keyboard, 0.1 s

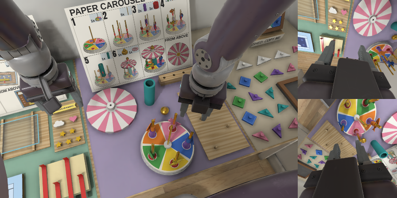R 115 481 250, 0 100 -1, -98 0 22, 44. L -217 459 261, 0 100 0, 95 0 31, 66. Base. Camera 1469, 0 86 52, 100 0 0

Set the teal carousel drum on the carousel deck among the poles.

R> a1 w11 e3
